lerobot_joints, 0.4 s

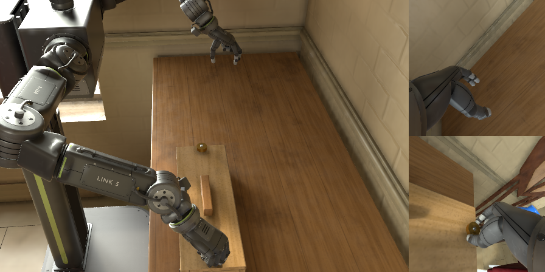R joints 46 103 -69 98 74 -34 37, 406 -602 111, 0 0 -100, 89 -45 0, 13, tips 14 22 104, 13 58 105, 6 38 58, -8 35 52, -18 34 46. L joints 100 45 -100 120 59 -71 75, 510 112 193, 0 0 -100, -99 12 0, 60, tips 12 -3 104, 20 -75 106, 6 -76 105, -8 -34 55, -18 -33 50. Torso joints 742. Base. Camera 349 -1167 893, 6 78 -62, 100 -7 0
{"right_j1.pos": 46.2, "right_j2.pos": 103.4, "right_j3.pos": -69.2, "right_j4.pos": 97.6, "right_j5.pos": 74.0, "right_j6.pos": -33.6, "right_j7.pos": 36.7, "right_grip.pos": 17, "right_thumb_x.pos": 13.9, "right_thumb_y.pos": 21.9, "right_thumb_z.pos": 104.4, "right_index_x.pos": 13.0, "right_index_y.pos": 57.7, "right_index_z.pos": 105.2, "right_middle_x.pos": 5.6, "right_middle_y.pos": 38.0, "right_middle_z.pos": 58.0, "right_ring_x.pos": -8.1, "right_ring_y.pos": 34.7, "right_ring_z.pos": 51.5, "right_little_x.pos": -18.2, "right_little_y.pos": 34.2, "right_little_z.pos": 46.4, "left_j1.pos": 100.2, "left_j2.pos": 45.4, "left_j3.pos": -100.3, "left_j4.pos": 120.0, "left_j5.pos": 58.7, "left_j6.pos": -71.0, "left_j7.pos": 75.0, "left_grip.pos": 74, "left_thumb_x.pos": 12.4, "left_thumb_y.pos": -3.2, "left_thumb_z.pos": 104.3, "left_index_x.pos": 20.2, "left_index_y.pos": -75.1, "left_index_z.pos": 105.5, "left_middle_x.pos": 5.7, "left_middle_y.pos": -76.0, "left_middle_z.pos": 105.1, "left_ring_x.pos": -8.2, "left_ring_y.pos": -34.0, "left_ring_z.pos": 55.3, "left_little_x.pos": -18.2, "left_little_y.pos": -32.9, "left_little_z.pos": 49.7, "t1.pos": 741.6, "forward.pos": 0.0, "left.pos": 0.0, "turn_left.pos": 0.0}

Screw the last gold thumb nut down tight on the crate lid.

{"right_j1.pos": 46.2, "right_j2.pos": 103.4, "right_j3.pos": -69.2, "right_j4.pos": 97.6, "right_j5.pos": 74.0, "right_j6.pos": -33.7, "right_j7.pos": 36.8, "right_grip.pos": 23, "right_thumb_x.pos": 4.7, "right_thumb_y.pos": 19.0, "right_thumb_z.pos": 104.4, "right_index_x.pos": 20.8, "right_index_y.pos": 60.1, "right_index_z.pos": 105.3, "right_middle_x.pos": 5.6, "right_middle_y.pos": 38.0, "right_middle_z.pos": 57.3, "right_ring_x.pos": -8.1, "right_ring_y.pos": 34.7, "right_ring_z.pos": 51.2, "right_little_x.pos": -18.0, "right_little_y.pos": 34.2, "right_little_z.pos": 46.4, "left_j1.pos": 100.2, "left_j2.pos": 45.4, "left_j3.pos": -100.3, "left_j4.pos": 119.9, "left_j5.pos": 58.7, "left_j6.pos": -71.0, "left_j7.pos": 75.0, "left_grip.pos": 74, "left_thumb_x.pos": 12.5, "left_thumb_y.pos": -3.2, "left_thumb_z.pos": 104.3, "left_index_x.pos": 20.2, "left_index_y.pos": -75.3, "left_index_z.pos": 105.5, "left_middle_x.pos": 5.7, "left_middle_y.pos": -76.1, "left_middle_z.pos": 105.1, "left_ring_x.pos": -8.2, "left_ring_y.pos": -34.0, "left_ring_z.pos": 55.5, "left_little_x.pos": -18.0, "left_little_y.pos": -32.9, "left_little_z.pos": 49.7, "t1.pos": 741.6, "forward.pos": -0.1, "left.pos": 0.1, "turn_left.pos": 0.0}
